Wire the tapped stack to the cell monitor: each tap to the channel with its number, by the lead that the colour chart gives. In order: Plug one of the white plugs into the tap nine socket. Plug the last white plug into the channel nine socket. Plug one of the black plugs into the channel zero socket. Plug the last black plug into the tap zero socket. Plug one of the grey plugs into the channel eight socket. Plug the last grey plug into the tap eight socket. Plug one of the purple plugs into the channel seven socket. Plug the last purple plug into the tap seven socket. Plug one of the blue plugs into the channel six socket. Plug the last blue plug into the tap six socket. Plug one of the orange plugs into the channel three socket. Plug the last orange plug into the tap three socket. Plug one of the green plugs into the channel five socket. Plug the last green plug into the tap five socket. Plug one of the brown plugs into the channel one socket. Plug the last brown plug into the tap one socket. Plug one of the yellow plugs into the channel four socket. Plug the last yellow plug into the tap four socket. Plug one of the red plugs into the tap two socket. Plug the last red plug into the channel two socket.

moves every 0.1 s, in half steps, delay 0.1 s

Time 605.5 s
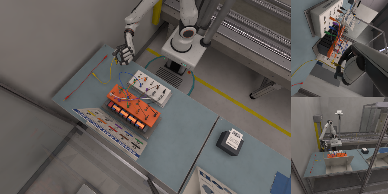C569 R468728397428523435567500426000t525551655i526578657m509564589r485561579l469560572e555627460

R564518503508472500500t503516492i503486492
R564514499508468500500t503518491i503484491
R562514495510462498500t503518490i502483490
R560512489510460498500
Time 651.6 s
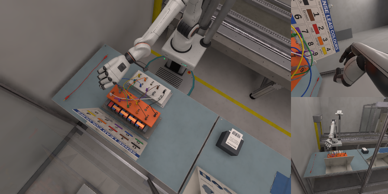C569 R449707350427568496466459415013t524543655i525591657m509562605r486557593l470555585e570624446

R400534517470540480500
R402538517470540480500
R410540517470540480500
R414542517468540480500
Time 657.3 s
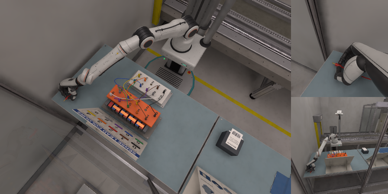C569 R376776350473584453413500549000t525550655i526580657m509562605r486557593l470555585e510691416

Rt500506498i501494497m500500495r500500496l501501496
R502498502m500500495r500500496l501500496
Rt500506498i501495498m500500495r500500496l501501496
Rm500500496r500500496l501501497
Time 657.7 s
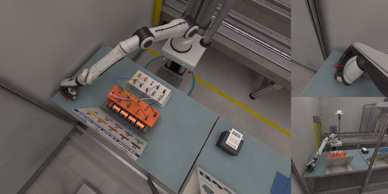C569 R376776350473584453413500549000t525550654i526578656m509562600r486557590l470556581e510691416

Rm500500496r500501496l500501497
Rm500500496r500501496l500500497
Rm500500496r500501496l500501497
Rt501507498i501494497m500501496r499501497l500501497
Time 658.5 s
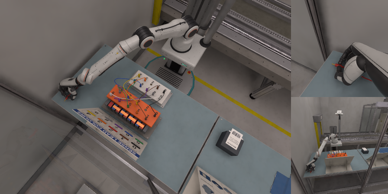C569 R376775350473584453413500549000t524551654i526578656m509563591r486559581l469559574e510690416

R508454502504496502500t501507497i500493496
R510438506508494502500
R516414512514492504500t502509496i501491495
R522400516522488504500t502508497i501492496
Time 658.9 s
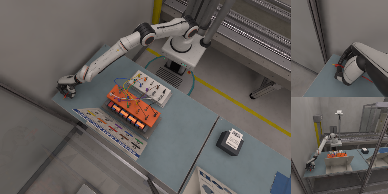C569 R377763351473586456412496547000t524551654i526578657m509564589r486561580l469560572e513680418

R526394520528486504500t502510496i502491495
R530396522530484502500t502512495i502489494
R532398522532484502500t503513494i503487493
R534396524536482502500t503515493i503486492
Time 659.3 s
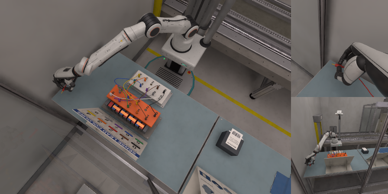C569 R382744356473591469408486537000t524551654i526578657m509564589r486561579l469560572e518668419

R536400526538482503500t503517492i503484490
R538400529538482501500
R538402531538482501500t503518492i502482490
R540402531540480501500t503518491
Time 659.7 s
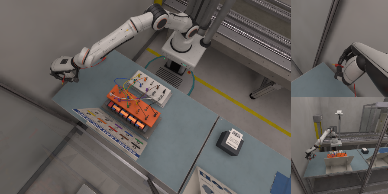C569 R389723362473596491405476520000t524551654i527577657m509564589r486561579l469560572e526657422

R542404531540480499500
R542406533540482497500
R542406535540484497500
R542408535540482497500
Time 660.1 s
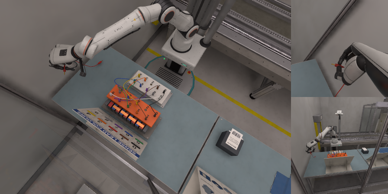C569 R397703370473595515404473498000t524551655i527577657m509564589r486561579l469560572e533648424

R544408533540484497500
R546408533540484497500
R546406531536486496500
R544406529534488496500
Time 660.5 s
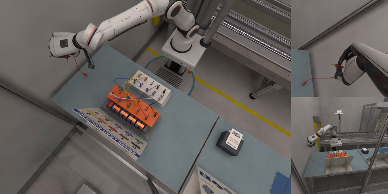C569 R406683379471588538405478479000t524551655i527577657m509564589r486561579l469560572e540642426

R544402525532488496500
R544404521528488496500
R544402517524490500500
R546402511520492502500
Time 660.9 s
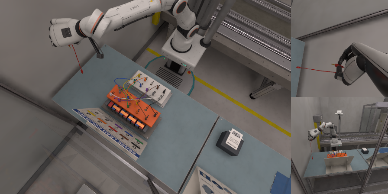C569 R416660385467576555408486464000t524551655i527577657m509564589r486561579l469560572e546637428

R548400507516492502500t504518491
R550400501514492502500
R554404495512492504500
R558410487508492506500
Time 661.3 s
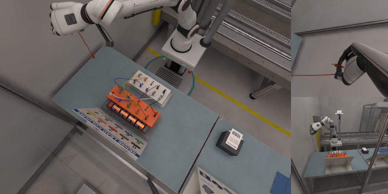C569 R425641386462570561410488458000t525551655i527577657m509564589r486561579l469560572e549636428

R564414481506492506500
R572422475506490504500
R578436465504488502500
R585444459502488502500
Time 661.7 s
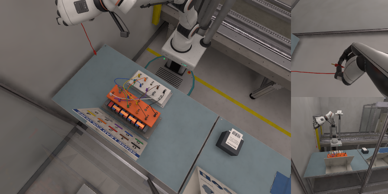C569 R438622382455565561414487450000t525551655i527577657m509564589r486561579l469560572e555634427

R591456455500486502500
R593468453500484500500
R595476451500482498500
R595484447500482498500
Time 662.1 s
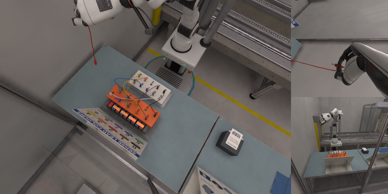C569 R456612372447563557421486441000t525551655i527577657m509564589r486561579l469560572e564630429

R595490447500482498500
R595496449500480496500
R595500449500478496500
R595504451498478496500
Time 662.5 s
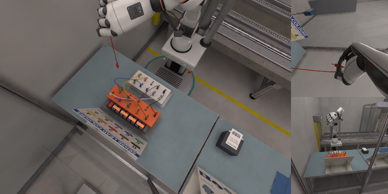C569 R478610358438563547431487428000t525551655i527577657m509564589r486561579l469560572e574627433

R597508449498476496500
R595510451500476496500t505518491i503483489
R595514453500474496500
R595516453500472496500
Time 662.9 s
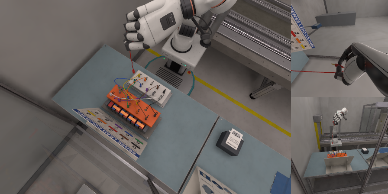C569 R496611347432563537443487419000t525551655i526577657m509564589r486561579l469560572e579625437

R595518457500472494500
R595522457500472494500
R593524457500472496500
R593528459502472496500
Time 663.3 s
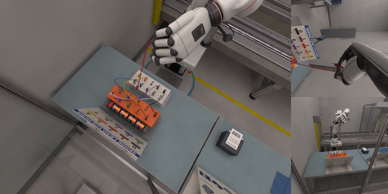C569 R519615335426564521464489407000t526551655i526577657m509564589r486561579l469560572e584623445

R593528461502472496500
R593530461500472496500
R592530463498472496500
R592532463500472496500
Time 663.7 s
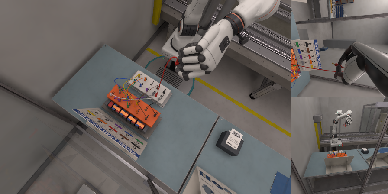C569 R536621326424564508481490402000t526551655i526577657m509564589r486561579l469560572e585623447

R592534463500474496500
R592536463498474496500
R592540465498474496500
R588540469500476496500
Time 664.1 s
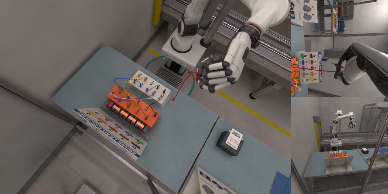C569 R557628316424565493500490401000t526551655i526577657m509564589r486561579l469560572e587623450

R558528479500484496500
R522512492
hold
Rt503517492
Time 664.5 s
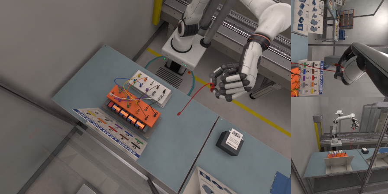C569 R570633311426566485511490401000t526551655i526577657m509564589r486561579l469560572e587623449

Rt503513494i503488492m500500499r499501499
Rt502508497i501492495
hold
R494500504i501492495
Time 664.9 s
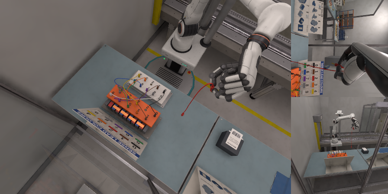C569 R570634311427567485512490401000t526551655i526577657m509564588r485561579l469560572e587623450

Rm500500501
hold
hold
R536518488498490500500
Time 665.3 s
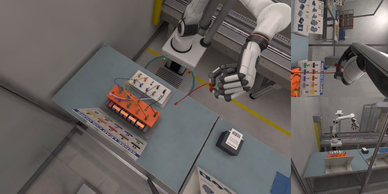C569 R569634311427567485512490401000t526551655i526577657m509564589r485561579l469560572e587623450

R572538473498482498500
R588552467500478500500t502509496i502491495
R582554469500480500500t501511495i502489494
R578558471500480498500t502513494i503488493
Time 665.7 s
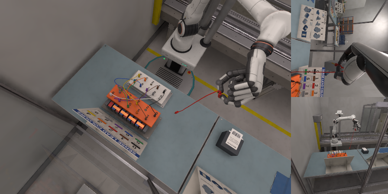C569 R584642304429566475524489403000t527551655i526577657m509564589r485561579l469560572e589623448

R576564471500482498500t502515493i503486492
R572566473500482498500t502516492i503484490
R566568475500484500500t502518491i502482489
R552562481500486500500
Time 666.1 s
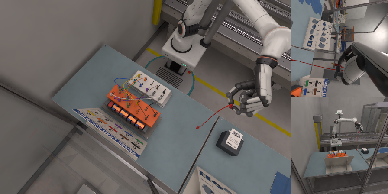C569 R599654298433567468534490407000t526551655i527577657m509564589r485561579l469560572e590624445

R540552485500488498500i503483489
R524536490
R514520496498496500500
Rt503516492i504485490
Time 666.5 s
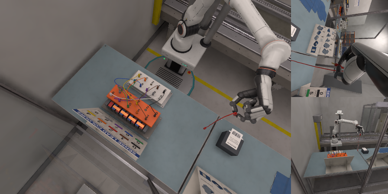C569 R609666293435567463541490409000t526551655i526577657m509564589r485561579l469560572e593624441

R500500502500498498500t502512494i502489493m500500499
R498498502t502508496i502492495
hold
hold
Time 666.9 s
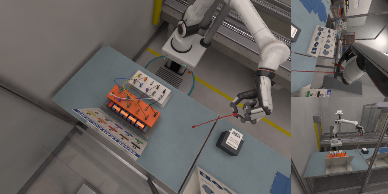C569 R609667293436567462542490410000t526551655i526577657m509564588r485561579l469560572e592624442

Rm500500501
hold
hold
hold
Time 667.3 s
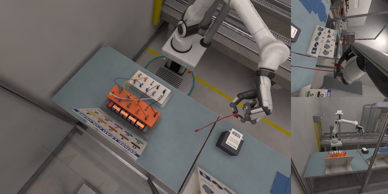C569 R609667293436567462542490410000t527551655i527577657m509564589r485561579l469560572e592624442

hold
hold
hold
hold
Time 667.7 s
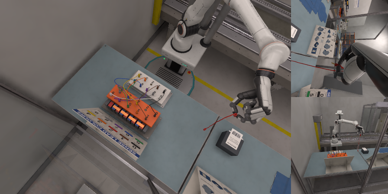C569 R609667293436567462542490410000t527551655i527577657m509564589r485561579l469560572e592624442

hold
hold
hold
hold
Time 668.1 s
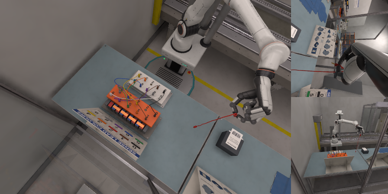C569 R609667293436567462542490410000t527551655i527577657m509564589r485561579l469560572e592624442

hold
hold
hold
hold
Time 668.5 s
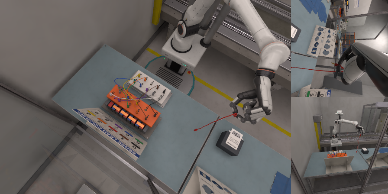C569 R609667293436567462542490410000t527551655i527577657m509564589r485561579l469560572e592624442

hold
hold
hold
hold
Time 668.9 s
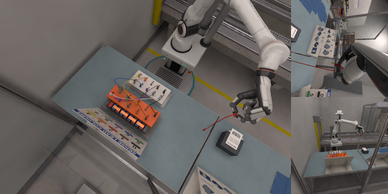C569 R609667293436567462542490410000t527551655i527577657m509564589r485561579l469560572e592624442

hold
hold
hold
hold
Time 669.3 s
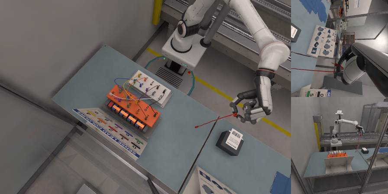C569 R609667293436567462542490410000t527551655i527577657m509564589r485561579l469560572e592624442

hold
Rt500508497
hold
hold
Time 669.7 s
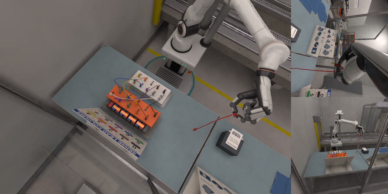C569 R609667293436567462542490410000t526551655i527577657m509564589r485561579l469560572e592624442

hold
hold
hold
R498508504i501493496
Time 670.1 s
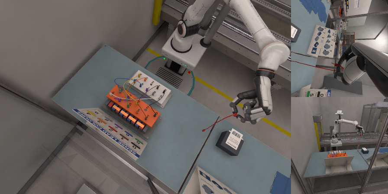C569 R609667293436567462542490410000t526551655i527577657m509564589r485561579l469560572e592624442

R496520504498498502500t500506497
R490540506496496502500t500505498i500495497
R484558510494494502500
R472570514494492502500i501496498
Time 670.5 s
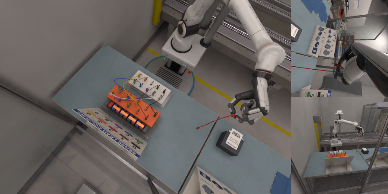C569 R608672293436566461543489411000t526551655i526577657m509564589r485561579l469560572e592624443

R462574517492492502500m500500501r500500501l501499501
R454572519492492504500t500504498
R448570521492492506500m500499502r500499502l501499502
R446560523494494506500
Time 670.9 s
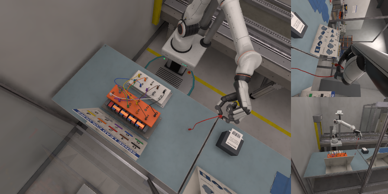C569 R601687296437562454549485414000t526551655i526577657m509564590r485561580l469559573e589623448

R444552523494494508500m500500502
R444542521494494510500
R444540521496494510500t500503499i500497499r500500501l501500501
R442536521498494510500m500499502
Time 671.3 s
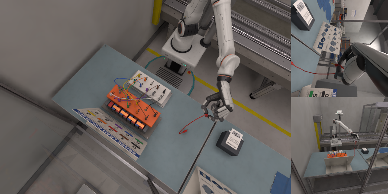C569 R589699300436556447554484417000t525551655i526577657m509563592r486560581l469558574e587622452

R440532519496494512500r500499502l501499502
R440530519496494512500
R442526519496494512500
R442520517496494512500
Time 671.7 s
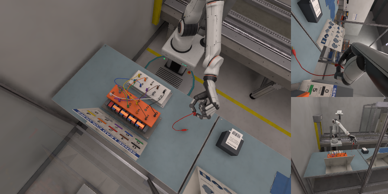C569 R577706304434549443559486420000t525551655i526578657m509562593r486559584l469558576e586622455

R440520517496492514500
R440518517496492512500
R440518519496490510500m500500502
R440516517496490510500
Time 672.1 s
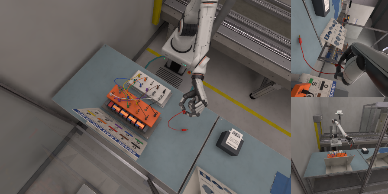C569 R562711308434540437566490425000t525551655i526578657m509562593r486559584l469557576e585622455

R438516517496488510500
R436514517498488508500
R434514517500488504500
R430516517502486502500t501504498i501496497m500500499
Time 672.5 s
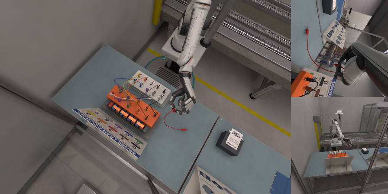C569 R551714311437534430572492431000t525551655i526578657m510562595r486559584l469557576e584622454

R426518517504486502500t501505498i501495497m500501498r500501498l500501499
R422518517506486502500m500501497r500501497l500501498
R418518517508486502500t500506497i501494497m500501496l500501498
R416520517510490500500t500507497r500501498l500501498
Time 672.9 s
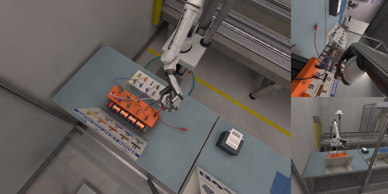C569 R535718314445535424580495440000t526551655i526577657m510563593r486560582l469558575e579623449

R418522515510494498500m500501498r500501498
R430520509508498498500
R444518507506502500500m500500499
R464512506504504500500
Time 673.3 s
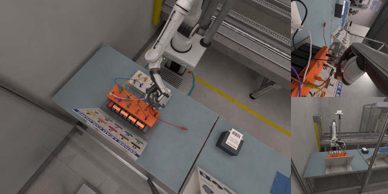C569 R519723317451540423584498445000t525551655i526577657m510564590r486561580l468559573e571625443

R480506504t501505498i501495498
R492500502t501504498i501496498
Rt501503499m500499502r500499501l501499501
Ri500497498m499499504r500499503l501499502
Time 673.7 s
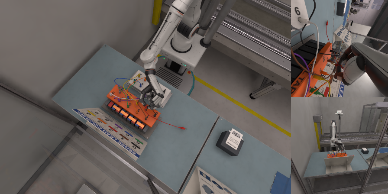C569 R513725318450542424583499444000t525551655i526577657m510564589r486561580l468559573e568626441

Rt500503499l501499503
Rm500500503r500499502
hold
hold
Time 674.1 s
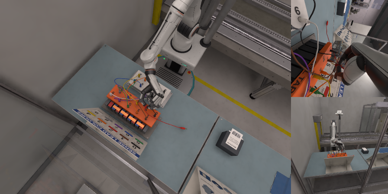C569 R513725318449542425583499444000t525551655i526577657m509563593r486560583l469558575e569626441

hold
hold
R502498502
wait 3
R502502502t501504498i501496498m500500502r499500501l501500501
R502508504498500502500t501507497i501493497m500500501r499500500l501500500
R502518504496500504500t501509496i502492496m500500498r500501498l501501499
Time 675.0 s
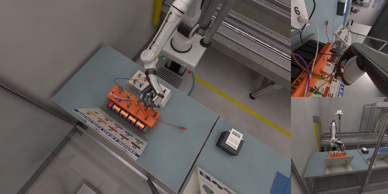C569 R513725318449542425583499444000t525551655i526577657m509563594r486559584l469558576e569626441

R502526504494500504500m500501496r500501497l500501497
R502528504494500504500i502491496r500501497
R502526504496500504500m500501497r500501498
R502520502t500509496r500501498l500501499
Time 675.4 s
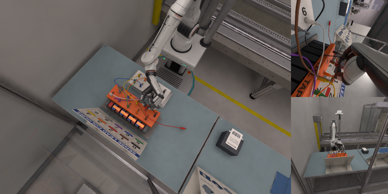C569 R514730318448538423583500444000t526551655i527577657m509563591r486560581l469559574e566627438

R502514502498500500500
R502512502
R500510502
R500508502
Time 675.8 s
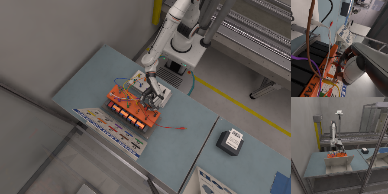C569 R514735318448536423583499444000t525551655i527577657m510564590r486561580l468560573e563628435

R500508502t500512495i501489494
R500506502t500511495i501490494m500500499
Rt501513494i502488493
Rt502514493i503486492
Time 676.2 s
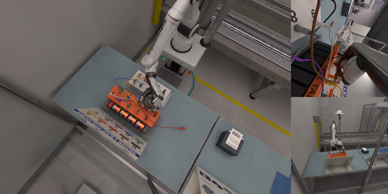C569 R514736318448536423583499444000t524551655i526577657m510564589r486561580l468560573e563629435

Rt502516492i503485491
Rt502519490i503482489
R500506502i504482489
R500512504t502519490
